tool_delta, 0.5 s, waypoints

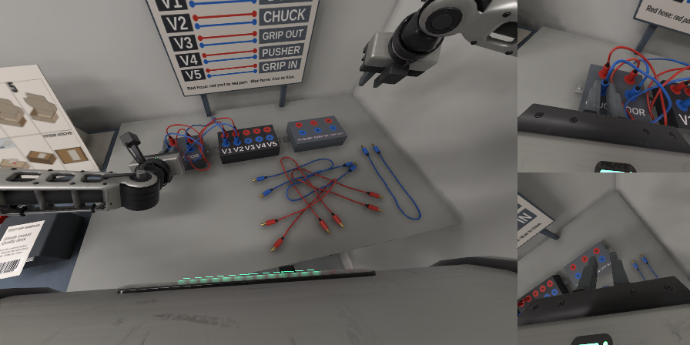R 274 234 417, 12 82 56, 98 0 -20, 24. L -265 399 332, -17 47 87, 98 0 20, 12. Base. Head -3 57. Camera 462, 0 84 54, 100 0 0

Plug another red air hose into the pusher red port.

R452437505487492517500 L514501463500500500511 B500500500 E500499
